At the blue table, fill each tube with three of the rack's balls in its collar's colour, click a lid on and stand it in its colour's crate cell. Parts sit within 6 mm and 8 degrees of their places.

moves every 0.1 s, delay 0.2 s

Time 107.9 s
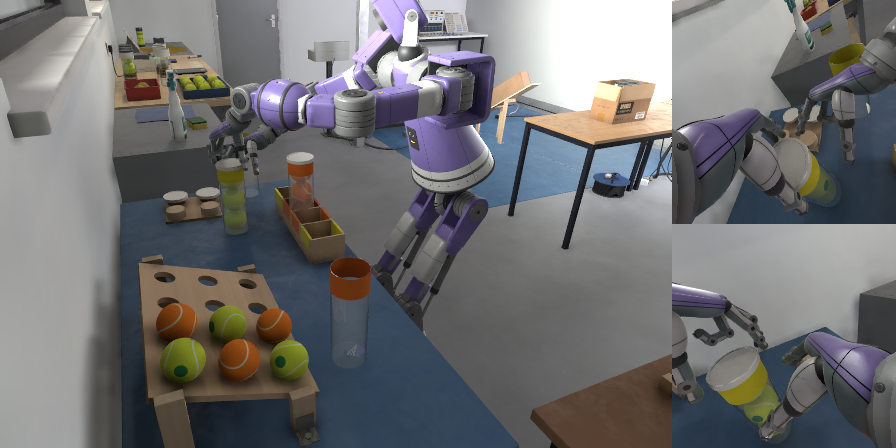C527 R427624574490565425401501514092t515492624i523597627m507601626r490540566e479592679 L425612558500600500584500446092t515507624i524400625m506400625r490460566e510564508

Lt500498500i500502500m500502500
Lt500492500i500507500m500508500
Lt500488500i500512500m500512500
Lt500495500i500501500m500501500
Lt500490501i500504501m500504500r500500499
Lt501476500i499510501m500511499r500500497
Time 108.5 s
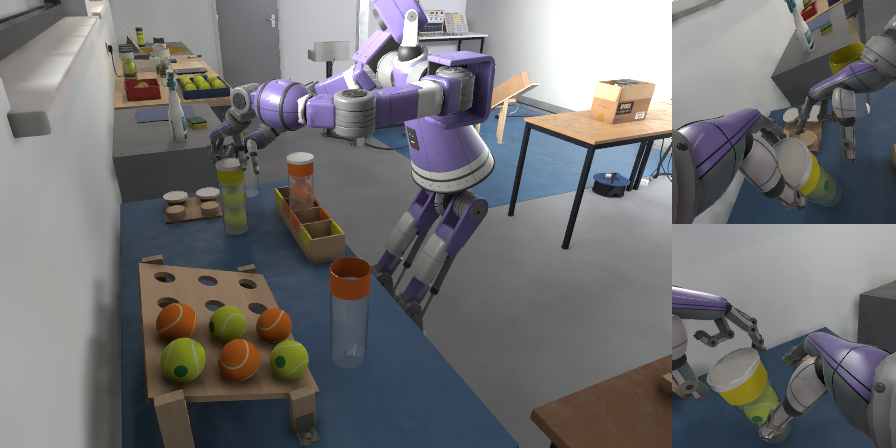C527 R427624574490565425401502514092t515492624i523597627m507601626r490540566e479592679 L425612558500600500584500446077t515500624i524408625m506408625r490460566e510564508

Lt501466497i499517500m500518498
R497498503500498500500e499493503 L500496500t502468497r500500497
R494493506499496500500e499488508 L500489500t502466497i499518500m500518498r500500497
R488485513498493500500e500480514 L499474500e500483500
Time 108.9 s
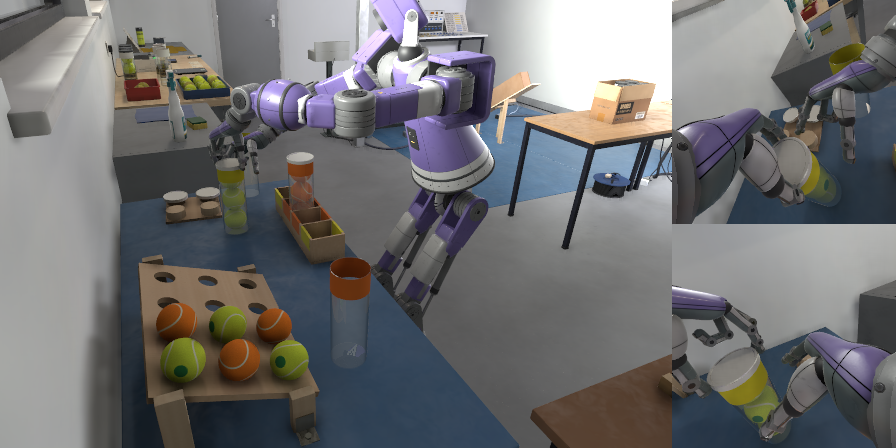C527 R427624574491565425401502514092t515492624i523597627m507601626r490540566e479591680 L425612558500600500584500446074t515497625i524408626m506408625r490460563e510564508

R484479519498489500500 L500462500500499500500t502466496r500500497
R480473521497487500500 L503457503500498500500
R480474521497487500500 L506462506500497500500i498517500r500499497
R480474521496488500500 L508466508500497500500
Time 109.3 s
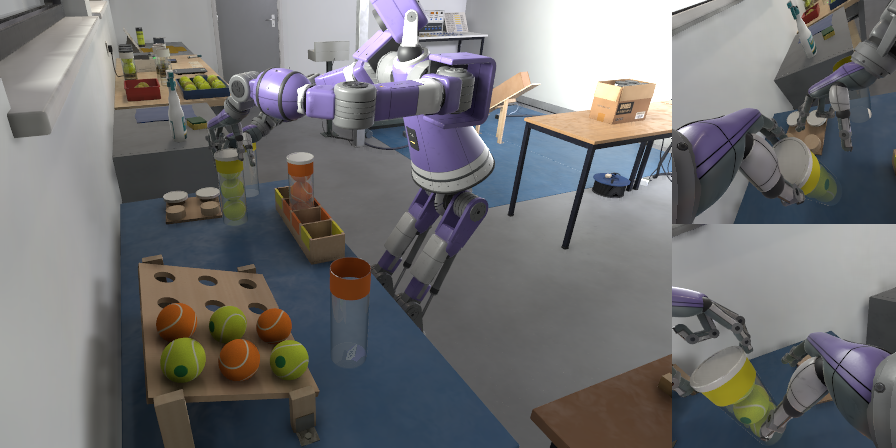C527 R422617580500563423400502501092t515492624i523597627m507601626r490540566e479581686 L425600558500600500585500447074t515497625i524408626m506408625r490460560e510556508

R481475520497489500500 L515477515500497500500
R481476519497489500500e500490502 L522488521500497500500r500499499e505486495
R482477518497489500500e499503498 L525495524500497500500e505488496
R481476519497488500500e497510494 L532496528500497500500e506488495
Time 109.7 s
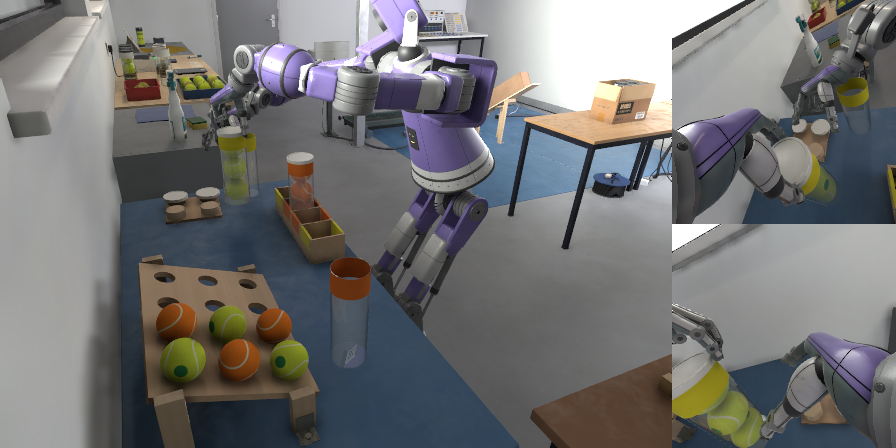C527 R414606589514560421401501484092t515492624i523597627m507601626r490540566e479572689 L430588563500600500587500451074t515497625i524408626m506408625r490459557e511550506

R482475519497487500500 L540499530500496499500r500499499e506489495
R486478516497489500500 L546499530500496499500e506490495
R491485510497493500500 L547499528500496499500e505489497
R496495504499497500500 L545500524501497499500e504489499
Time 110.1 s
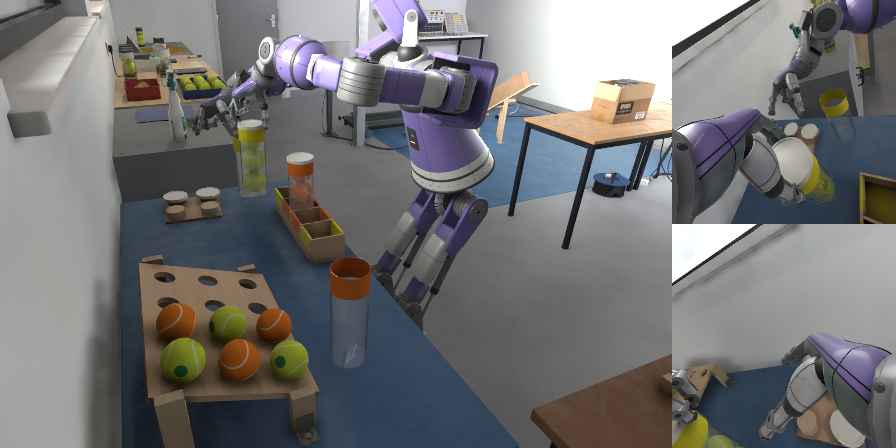C527 R407595597528556422406501467092t515492624i523597627m507601626r490540566e477575686 L445587575499600500590500456074t515497625i524408626m506408625r490457556e514545504

L540499521500497500500
R500500500 L530500515
R500501500500500500500 L519500509500499499500
R500500500 L509500504
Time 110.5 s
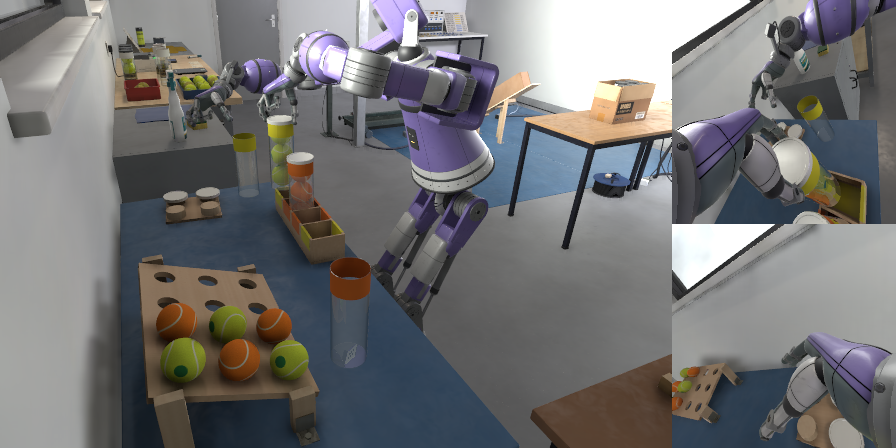C527 R405592599531555422407500463092t515492624i523597627m507601626r490540566e476575685 L464587584499600500592501460074t515497625i524408626m506408625r490457556e515541504

hold
hold
hold
hold
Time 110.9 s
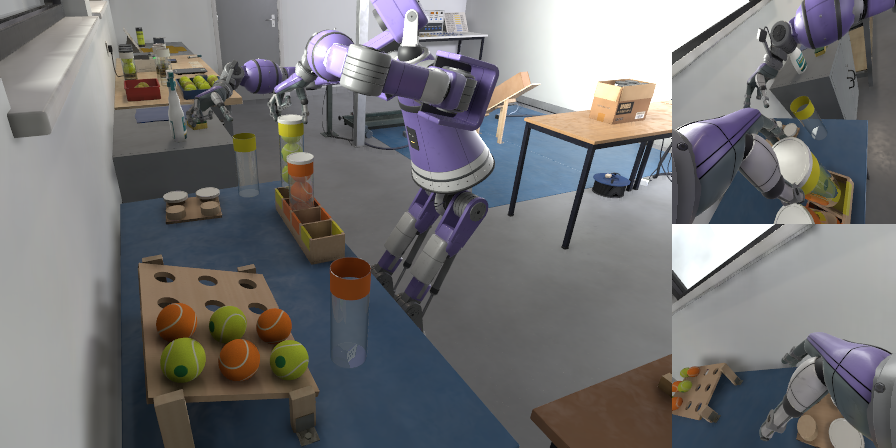C527 R405592599531555422407500463092t515492624i523597627m507601626r490540566e476575685 L467587586500600500592500461074t515497625i524408626m506408625r490457556e515540505

hold
L500499500
hold
hold
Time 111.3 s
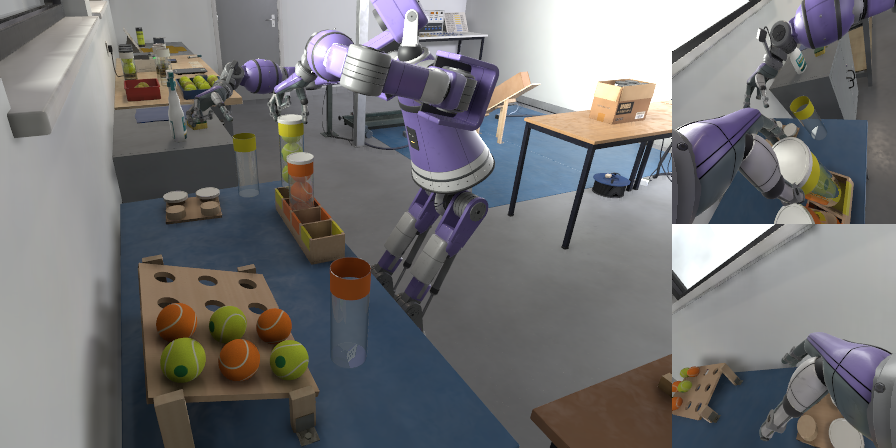C527 R405592599531555422407500463092t515492624i523597627m507601626r490540566e476575685 L467587586500600500592500461074t515497625i524408626m506408625r490457556e515540505

hold
hold
hold
L499505501
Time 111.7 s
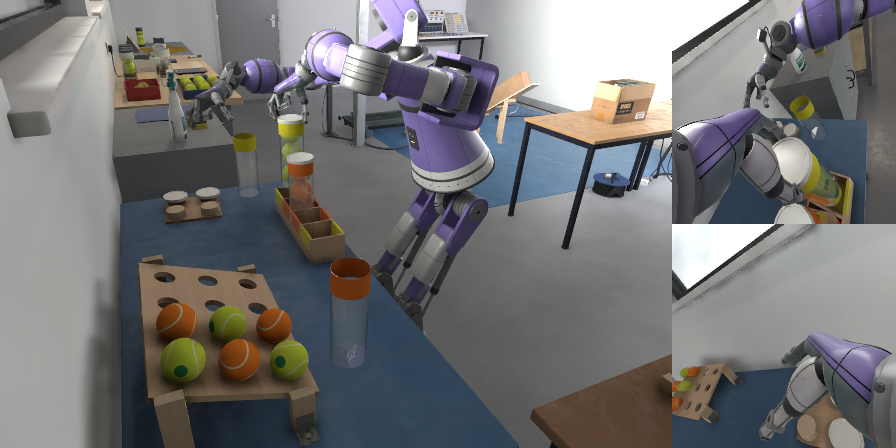C527 R405592599531555422407500463092t515492624i523597627m507601626r490540566e476575685 L467587586500600500592500461074t515497625i524408626m506408625r490457556e515540505

L499512501
L500518501
L500521500
L500526500
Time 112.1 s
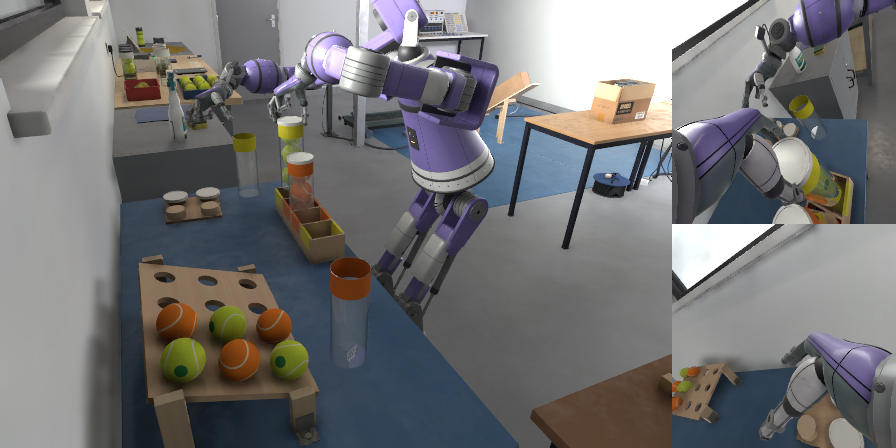C527 R405593599531555422407500463092t515492624i523597627m507601626r490540566e476575685 L467591586500600500592500461074t515497625i524408626m506408625r490457556e514543505

L500530500e497515500
L500529501e497514500
L500526500e498514499
L501520500e498512500
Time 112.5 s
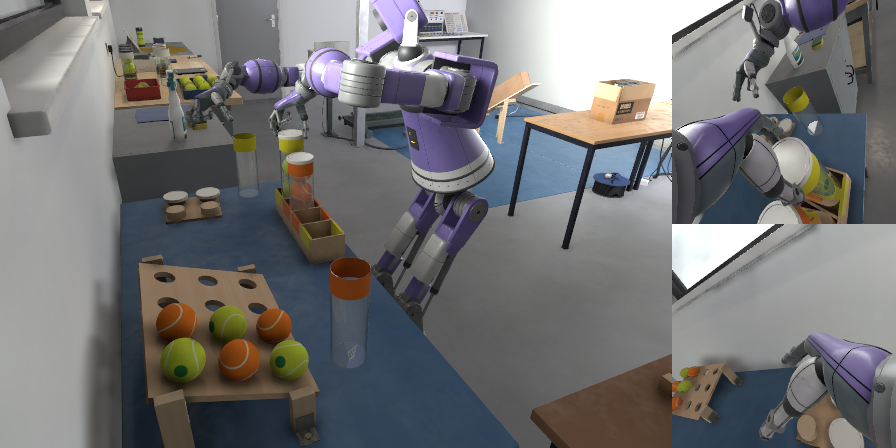C527 R405592599531555422407500463092t515492624i523597627m507601626r490540566e476575685 L467602586500600500592500461074t515497625i524408626m506408625r490457556e513549505

L500512500e499508500
L500506500e500504499
L500501500e500501500
hold
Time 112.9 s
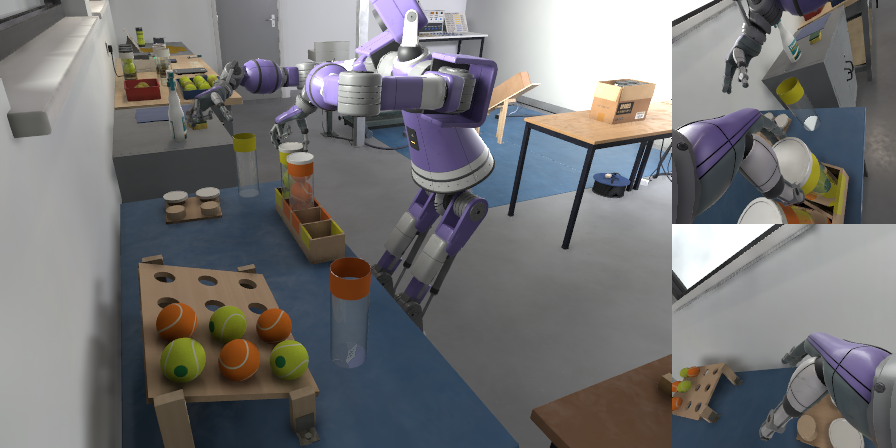C527 R405592599531555422407500463092t515492624i523597627m507601626r490540566e476575685 L467610586500600500592500461074t515497625i524408626m506408625r490457556e512553505

hold
L500500500t501475498i499513500m500513499
Lt500491500i500504500m500505500
Lt500501500i500499500m500499500
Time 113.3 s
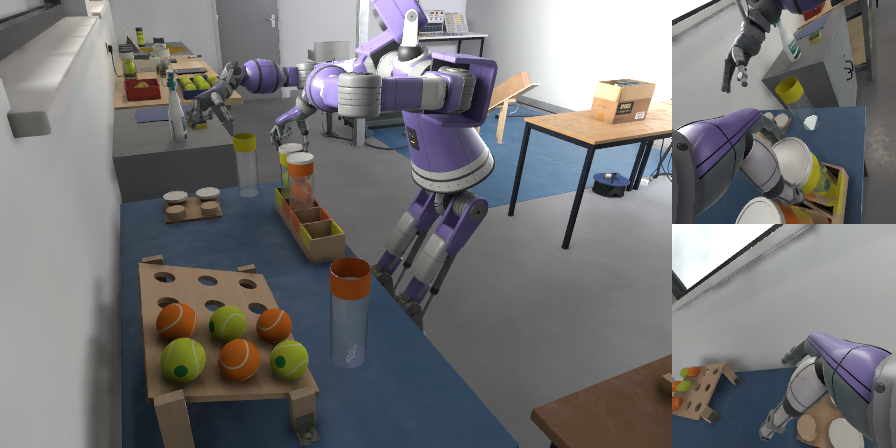C527 R405593599531555422407500463092t515492624i523597627m507601626r490540566e476575685 L467610586500600500592500461074t515497625i524408626m506408625r490457556e512553505

Lt500501500i500498500
Lt500501500i500498500m500498500
Lt500501500i500498500m500498500
Lt500504500i500496500m500495500r500501502
Lt500504500m500496500r500501505
Lr500501505
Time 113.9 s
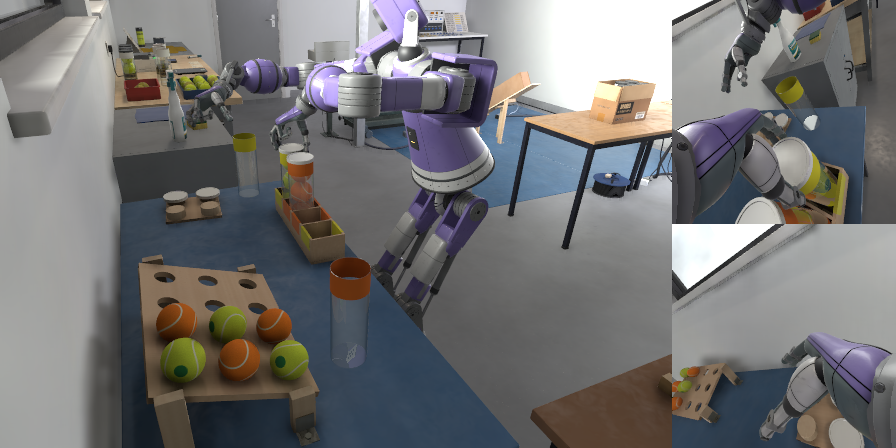C527 R405592599531555422407500463092t515492624i523597627m507601626r490540566e476575685 L467610586500600500592500461083t515501624i524404626m506404625r490457556e512553505

Lr500501506
R500500499t500502500m500499499 L500499500r500501505
R502500495501499501500t500504500i501499498m500497499 L500494500r500501504
R504501489503498502500t500504500i501496499m500496500 L501487499
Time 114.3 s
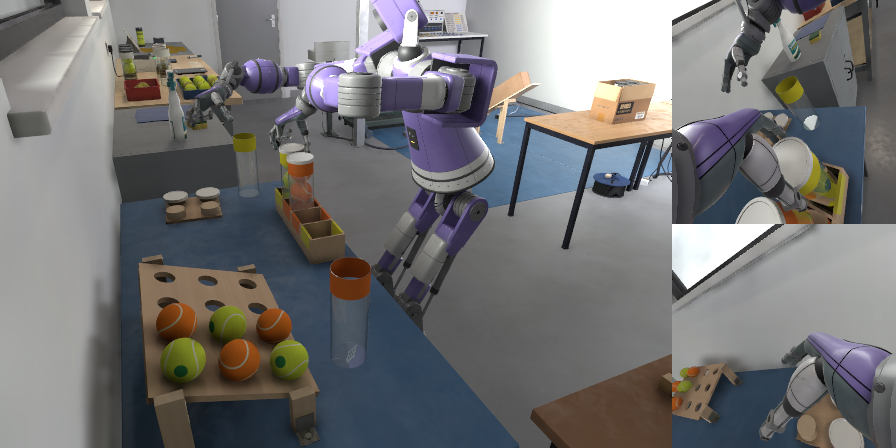C527 R405593599531555422407500463091t515493624i523597627m507601626r490540566e476575685 L467610586500600500592500461088t515504624i524402626m506402625r490459564e512553505

R508501479507496505500t500504500m500495500 L505478496502500499500
R511501470510494507500t500504500m500495500 L511473491505501497500t500503500i499497500m500498500
R514502461512493509500t500508501i500499500m500496500 L521478483510503494500m500497500e526494471
R516503458513493510500t500501500i500500499 L530489475514504492500
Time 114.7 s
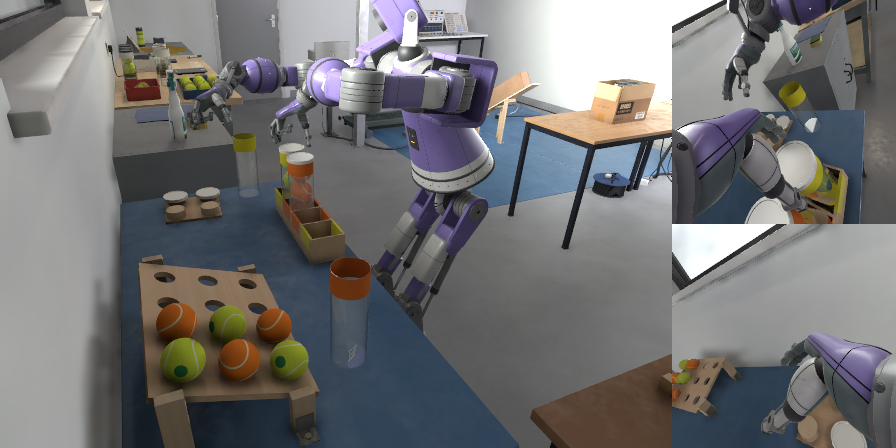C527 R408593591531563429409498458081t515498625i524593626m507595625r490540566e473574681 L469602585502600503592499460089t515505624i524401626m506401625r490460566e515550501

R517502456513492510500t500506500i499498500m500496500 L535493471516504491500
R517501456513492510500t500515500i499493500m499491499r500500497 L536495471516504490500
R517503456513492510500t500498500i500501500m500501500r500500501e485488469 L537496471516505490500
R516503457513492510500r500500501 L536496472516505490500
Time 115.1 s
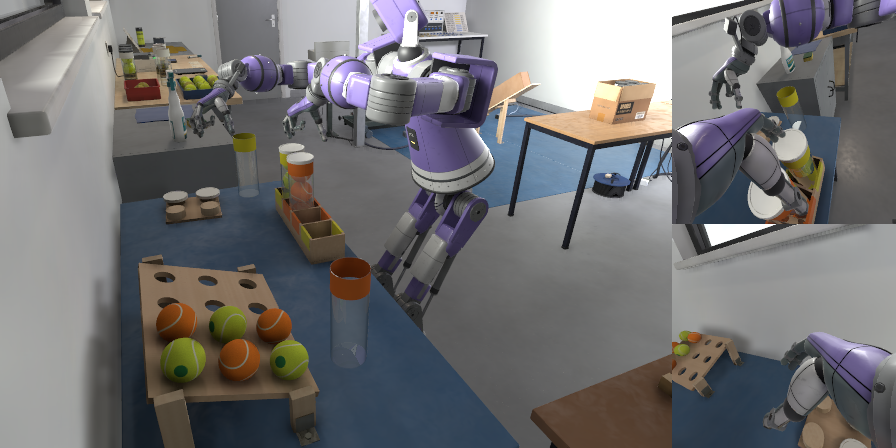C527 R415595573528580446416494447068t515507625i523590626m506589625r490540565e467572671 L483598574515596524589498455094t515507624i523399625m506399625r490460566e533554485

R516503457514492510500 L533496473515504491500
R517504457514492510500m500502500 L529497477513504492500
R517503457513492510500t500499499 L521498484510503494500
R517503457513492510500e494486456 L513499490506502496500
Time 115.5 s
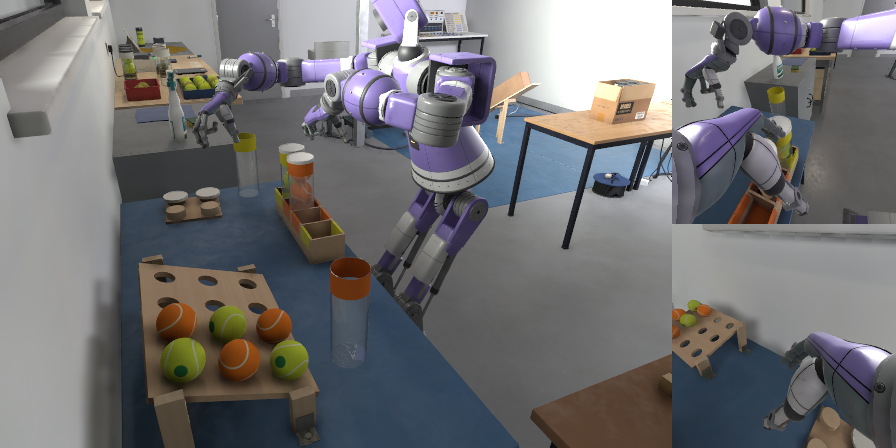C527 R422597555521592467424494436077t515501625i524593625m507593625r490540566e462567655 L498595564528586542586497449094t515507624i523399626m506399625r490460566e555561475

R516503458513493510500e497485453 L506500495503501497500
R517503457513492511500e500486451
R516504461512493510500e503489453
R514504466510494508500e505490457
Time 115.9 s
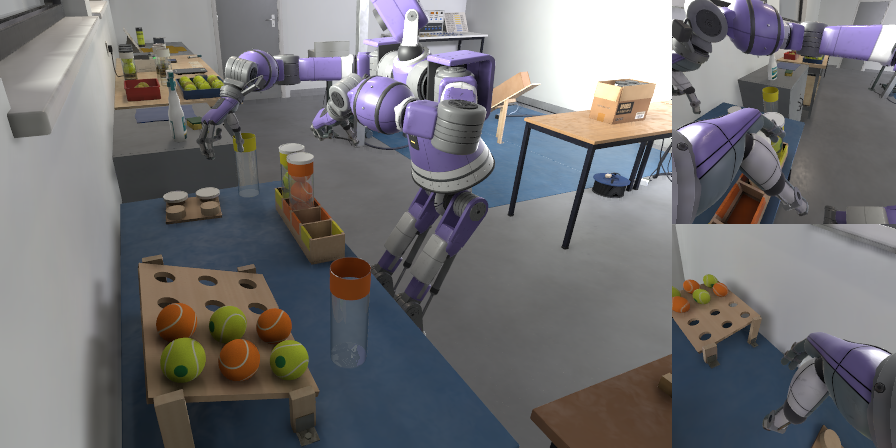C527 R428599538509599487432497426078t515500624i524593625m507593625r490540566e460561634 L502595561532583547585497447094t515507624i523399626m506399625r490460566e560562474

R510501475507495506500
R506502485504497504500
R503500493502499502500
hold
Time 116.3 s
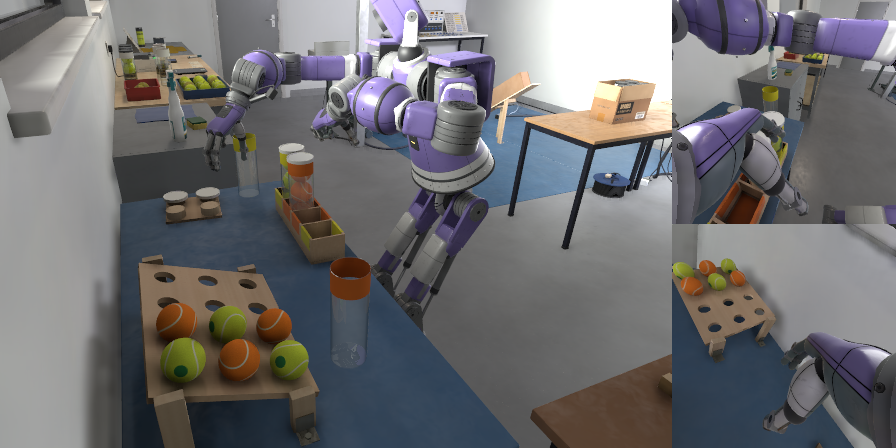C527 R432600527500600499438500422078t515500624i524593625m507593625r490540566e462558620 L502595561532582546585497447094t515507624i523399626m506399625r490460566e560563474

hold
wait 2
B501503500
B502506500
B504509500
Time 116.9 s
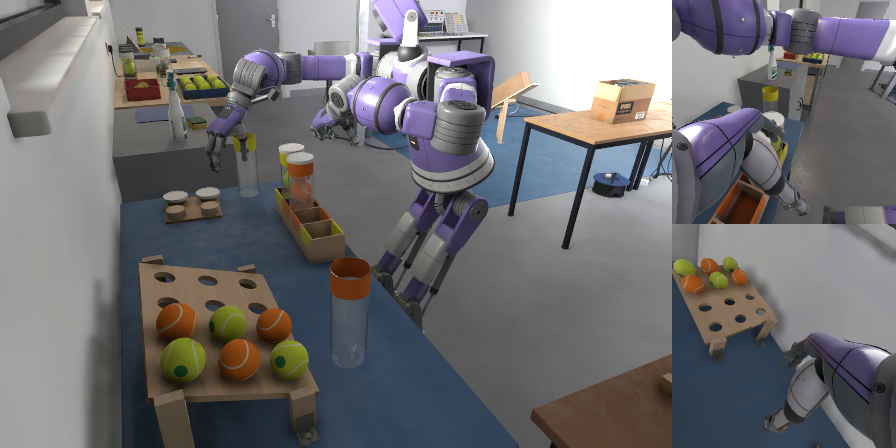C527 R433600527500600500438500421078t515500624i524593625m507593625r490540566e462558619 L502595561532583546585497447094t515507624i523399626m506399625r490460566e560563473

B505512500
B506515500
B507517500
B509519500
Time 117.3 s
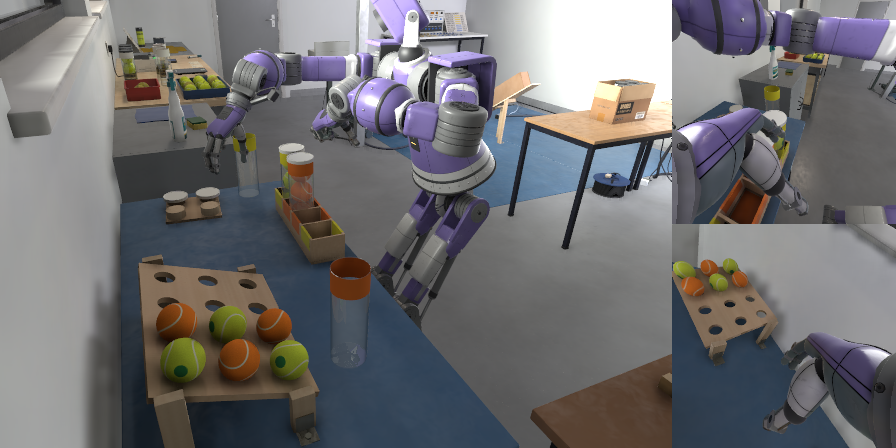C527 R433600522500600500438500421078t515500624i524593625m507593625r490540566e462558614 L502595557532583546585497447094t515507624i523399626m506399625r490460566e560563468

B510522500
B510525500
B511527500
B512529500
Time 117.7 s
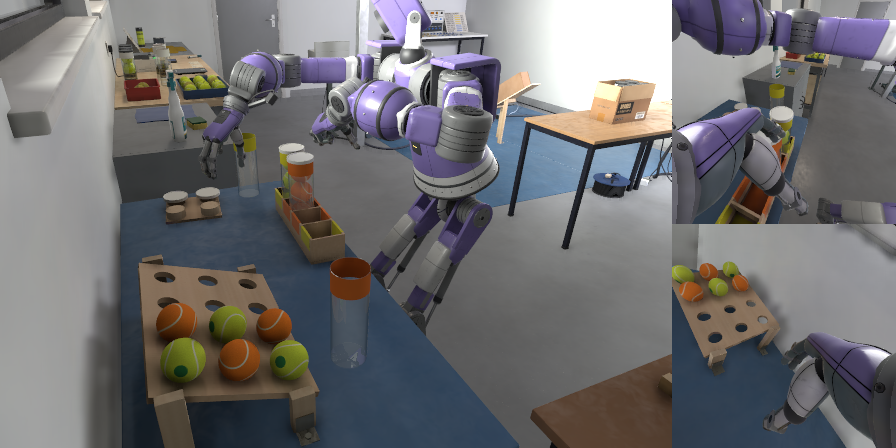C527 R433600513500600500438500421078t515500624i524593625m507593625r490540566e462558604 L501595547532583546585497447094t515507624i523399626m506399625r490460566e560563458

B513532500
B514534500
B515535500
B515536500
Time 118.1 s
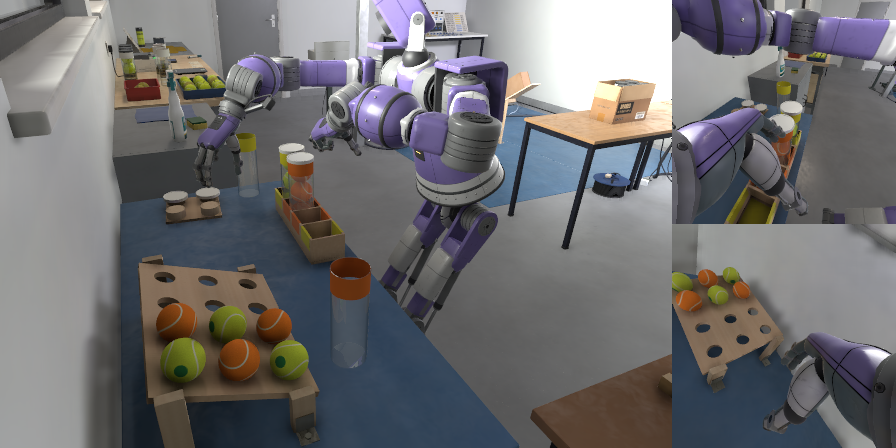C527 R433600499500600500438500421078t515500624i524593625m507593625r490540566e462558590 L502595534532583546585497447094t515507624i523399626m506399625r490460566e560563444

B516537500
B516537500
B516539500
B517541500
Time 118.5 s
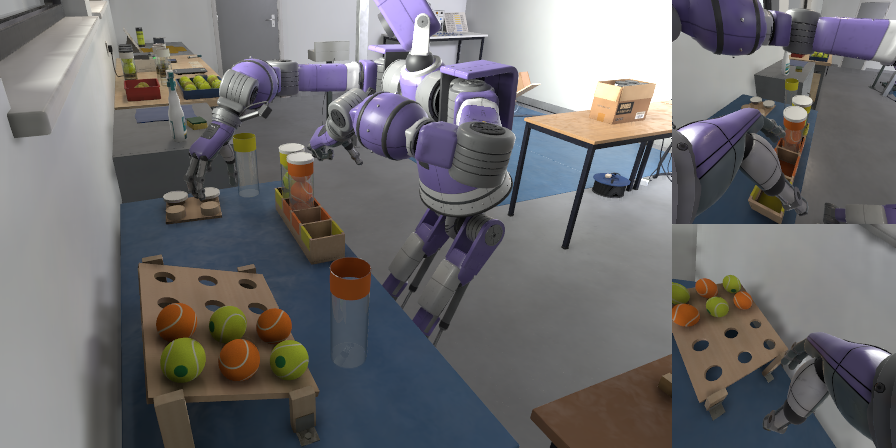C527 R433600481500600500438500421078t515500624i524593625m507593625r490540566e462558573 L502595516532582546585497447094t515507624i523399626m506399625r490460566e560563427

B517540500
B517541500
B517540500
B517539500
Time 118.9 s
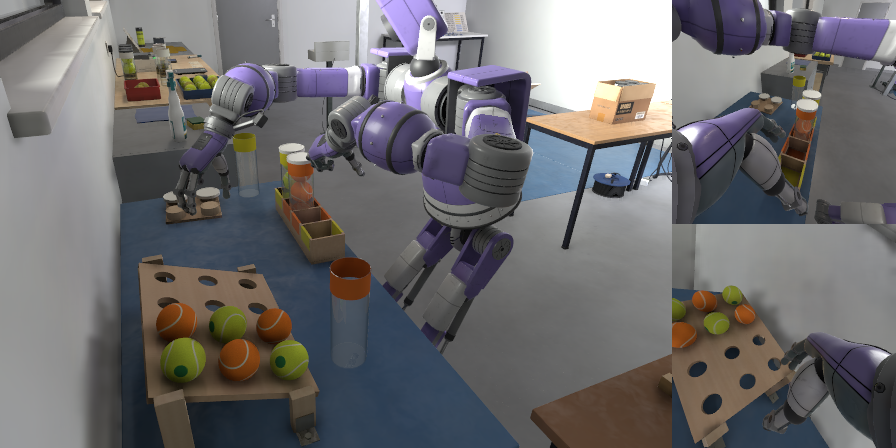C527 R433600463500600500438500421078t515500624i524593625m507593625r490540566e462558554 L502595498532582546585497447094t515507624i523399626m506399625r490460566e560563407

B516539500
B516539500
B516539500
B515536500
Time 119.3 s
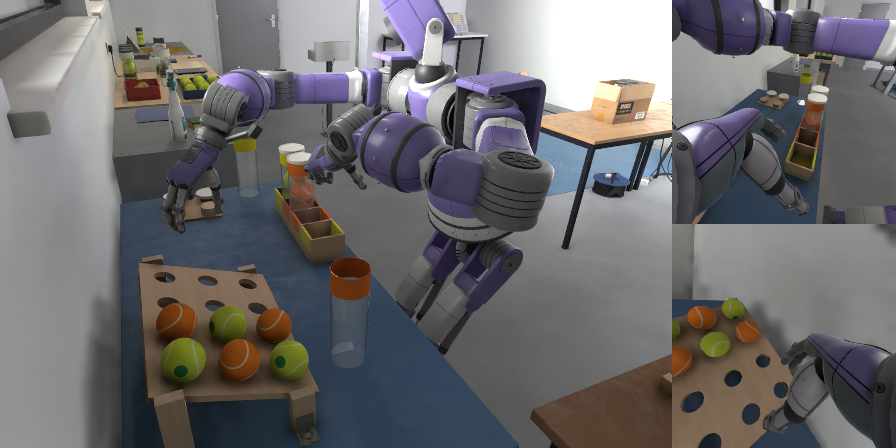C527 R433600445500600500438500421078t515500624i524593625m507593625r490540566e462558535 L502595479532583546585497447094t515507624i523399626m506399625r490460566e560563389

B515535499
B515534499
B514532500
B512530501
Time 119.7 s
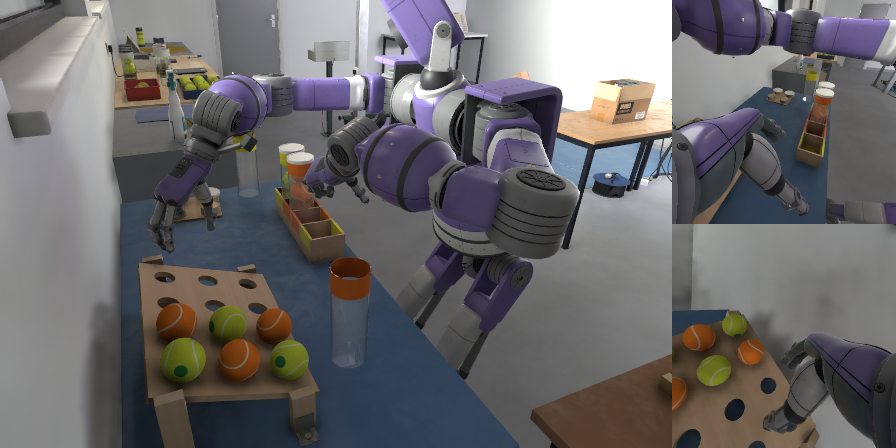C527 R433600428500600500438500422078t515500624i524593625m507593625r490540566e462558519 L502595462532583546585497447094t515507624i523399626m506399625r490460566e559563373

B512529500
B511526500
B510523500
B508521500
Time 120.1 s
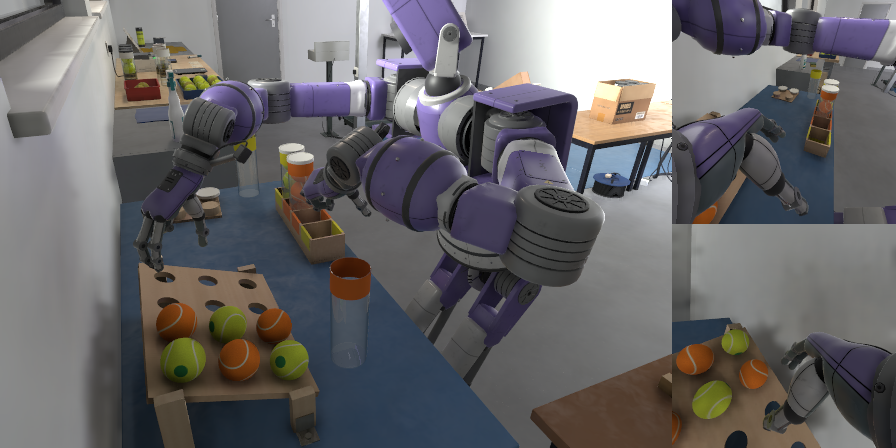C527 R433600414500600500438500422078t515500624i524593625m507593625r490540566e462558505 L502595448532582546585497447094t515507624i523399626m506399625r490460566e560563359

B507518500
B507516500
B506513500
B504510500
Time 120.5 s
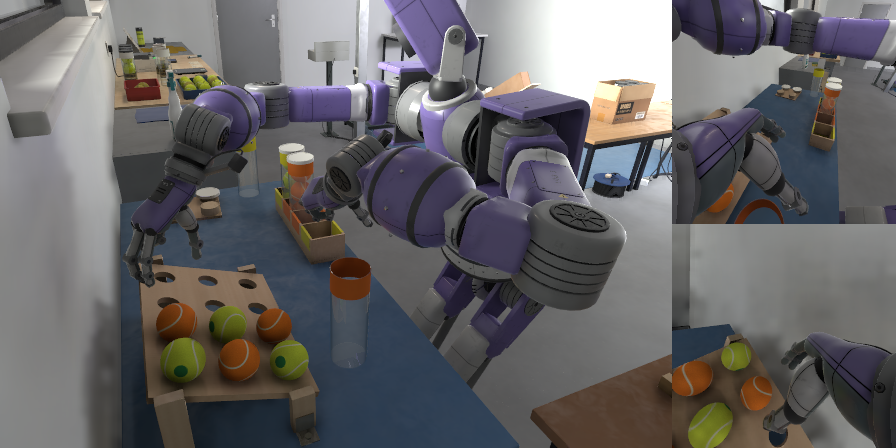C527 R433600404500600500438500422078t515500624i524593625m507593625r490540566e462558497 L502595439532582546585497447094t515507624i523399626m506399625r490460566e560563351

B503506500
B502504500
hold
hold
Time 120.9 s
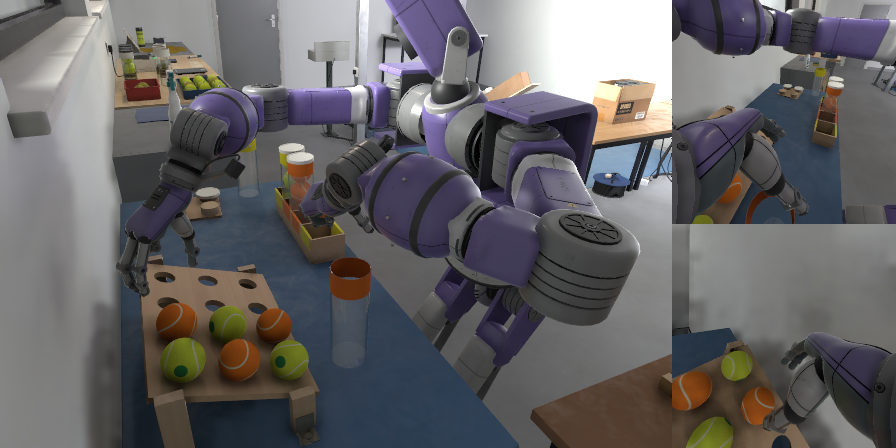C527 R433600400500600500438500422078t515500624i524593625m507593625r490540566e462558493 L502595435532582546585497447094t515507624i523399626m506399625r490460566e560563347

hold
hold
L498501495501500499500
L496502488504501498500
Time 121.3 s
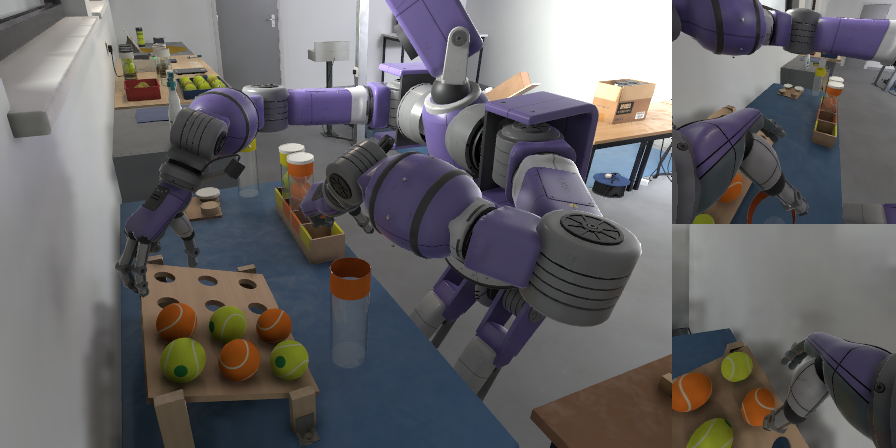C527 R433600400500600500438500422078t515500624i524593625m507593625r490540566e462558493 L502595435532582546585497447094t515507624i523399626m506399625r490460566e560563347

L493507477507502496500
L491514469509503495500
L489524465511503494500
L489533466511503493500
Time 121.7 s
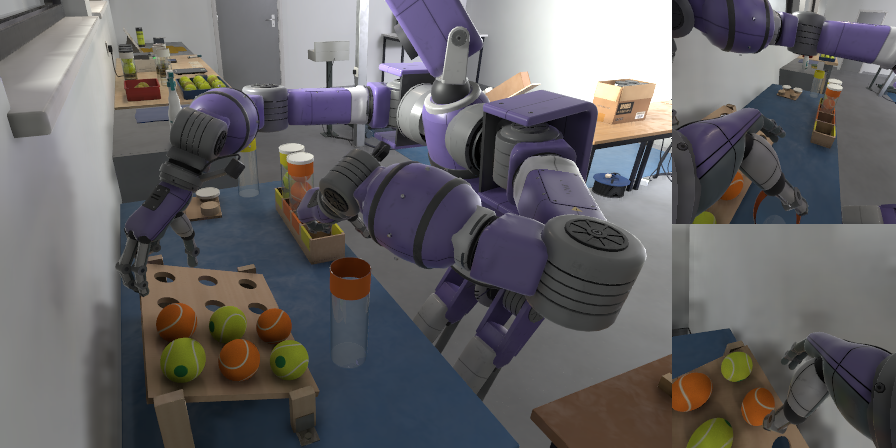C527 R433600400500600500438500422078t515500624i524593625m507593625r490540566e462558493 L500597428537578551583497445094t515507624i523399626m506399625r490460566e563567347

L490540469511503493500
L492542474509503494500
L493541479508502495500e489519506
L494537483508502496500
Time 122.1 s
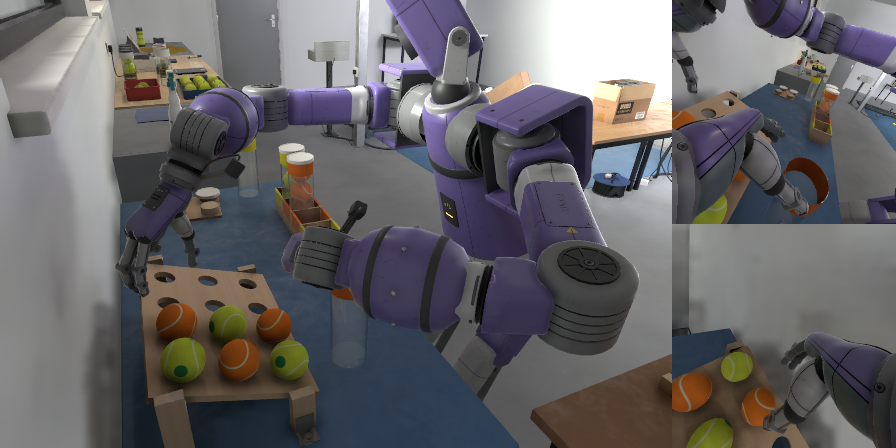C527 R433600400500600500438500422078t515500624i524593625m507593625r490540566e462558493 L496611415546564561581499441094t515507624i523399626m506399625r490460566e562576348

L496526489505502497500
L498517493503501498500
L499507497501500499500
hold
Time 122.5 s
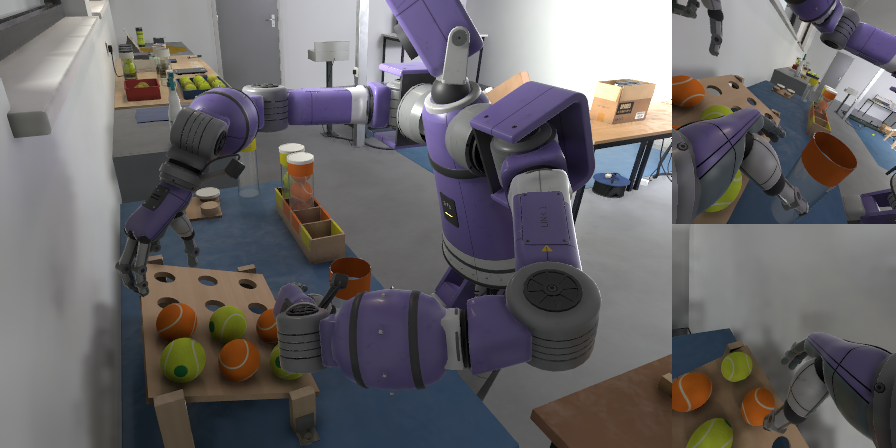C527 R433600400500600500438500422078t515500624i524593625m507593625r490540566e462558493 L494624408551555566579500439094t515507624i523399626m506399625r490460566e558583351

L500500500
hold
R500501500 L500500500
R500505501 L503503504
R499510502 L507508509
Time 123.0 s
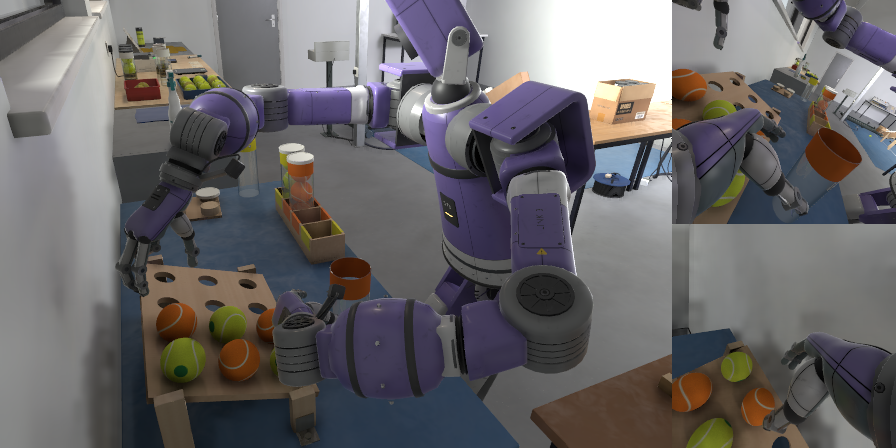C527 R433600400500600500438500422078t515500624i524593625m507593625r490540566e462558493 L493625408551554566579500439094t515507624i523399626m506399625r490460566e557583351

R499520504 L514515517
R499528505 L518519523
R499534504 L519520525
R499535502 L518519523e507505500
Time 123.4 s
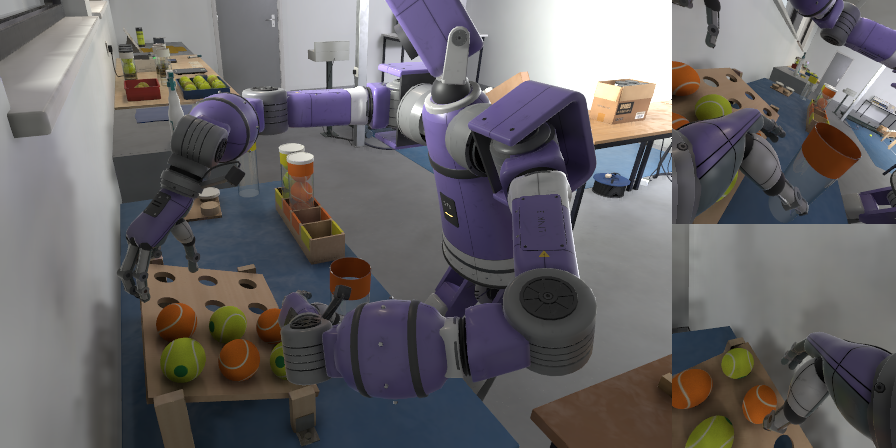C527 R432606401500600500438500422078t515500624i524593625m507593625r490540566e462562495 L498629413551554566579500439094t515507624i523399626m506399625r490460566e561585351

R499532501 L514514517
R500528501 L509510512
R500519500e501507499 L504505506
R500514500e501503499
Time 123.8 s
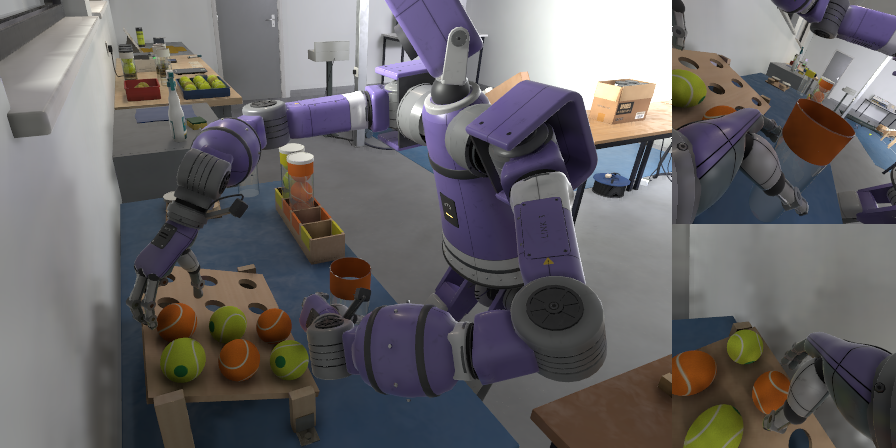C527 R432620402500600500438500421078t515500624i524593625m507593625r490540566e462570495 L504636422551554566579500439094t515507624i523399626m506399625r490460566e563587351

R500506500
R500503500
hold
R500500500t500504500i500497500m500497500 Lt500497500i500503500m500503500
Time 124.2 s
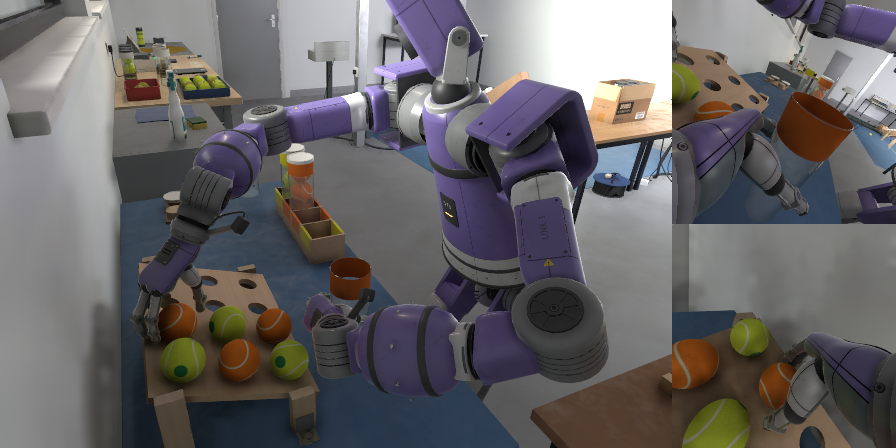C527 R432625402500600500438500422078t515500624i524593625m507593625r490540566e462571495 L505637423551554566579500439094t515507624i523399626m506399625r490460566e563587351

Rt500510500i500492500m500492500 Lt500491500i500508500m500509500
Rt500502500i500499500m500496500 Lt500488500i500511500m500512500
Rt500510500i500496500m500496500r500500499 Lt500489500i500511500m500512500
Rt500503500m500498500r501500500 Lt500498500i501500500m500502500
Rt500505500i500495500m500495500r500500501 Lt500487500i500505500m500506500r500500499
